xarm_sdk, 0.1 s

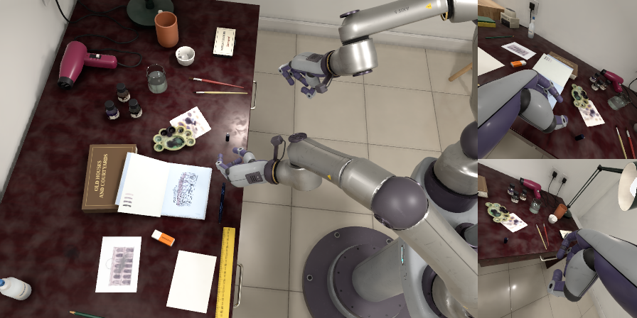R 525 -261 204, 0 2 -100, 83 -56 -1, 6, tips 17 31 113, 25 71 114, 6 36 99, -11 30 88. L 669 -60 102, 51 -65 -57, -70 -69 16, 11, tips 16 -28 137, 24 -74 138, 6 -37 98, -11 -31 88. Camera 587 462 1121, 5 -45 -89, -97 -23 7
right.set_servo_cartesian([524.9, -260.9, 204.2, -179.2, -0.8, 55.9])
right.set_gripper_position(45)
right.move_thumb(17.2, 31.3, 112.7)
right.move_index(24.9, 70.8, 114.1)
right.move_middle(5.5, 36.2, 99.0)
right.move_ring(-10.8, 30.2, 88.0)
left.set_servo_cartesian([668.9, -59.6, 101.6, 164.0, -54.0, -32.4])
left.set_gripper_position(86)
left.move_thumb(16.3, -28.0, 137.2)
left.move_index(24.5, -73.8, 138.0)
left.move_middle(5.5, -36.5, 98.5)
left.move_ring(-10.9, -31.0, 88.1)

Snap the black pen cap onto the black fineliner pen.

right.set_servo_cartesian([524.9, -260.9, 203.2, -179.2, -0.8, 56.4])
right.move_thumb(17.2, 30.8, 112.4)
right.move_index(24.8, 70.9, 113.6)
right.move_middle(5.5, 36.1, 99.0)
right.move_ring(-10.9, 29.6, 87.5)
left.set_servo_cartesian([668.3, -96.4, 65.9, 160.6, -54.3, -30.2])
left.set_gripper_position(83)
left.move_thumb(16.2, -28.0, 137.2)
left.move_index(23.8, -73.5, 138.2)
left.move_middle(5.5, -36.6, 98.6)
left.move_ring(-10.9, -31.1, 88.2)
